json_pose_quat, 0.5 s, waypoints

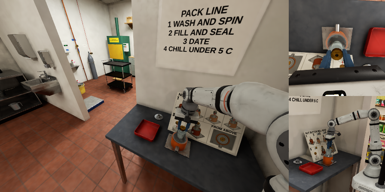R 453 176 162, 0 0 -100, -14 99 0, 31. Base. Camera 4 192 609, 76 40 -51, 47 -89 0
{"arm": {"position": [0.453, 0.176, 0.162], "rotation": [0.002, -0.069, 0.998, 0.001], "gripper": 0.031}, "base": [0.000, 0.000, 0.000]}

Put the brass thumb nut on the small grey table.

{"arm": {"position": [0.451, 0.174, 0.169], "rotation": [0.002, -0.069, 0.998, 0.000], "gripper": 0.000}}
